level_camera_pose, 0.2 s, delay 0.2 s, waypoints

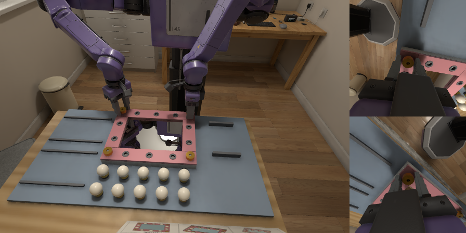R -202 514 564, 0 100 0, 66 0 75, 36. L 74 514 553, 0 100 0, -2 0 -100, 36. Base. Camera 1398, 2 70 72, 100 -3 0
R449629391500600500566500575036 L519628388500600500498500400036 B500500500

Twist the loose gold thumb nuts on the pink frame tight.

R450629391500600500566500575020 L519628388500600500498500400020 B500500499
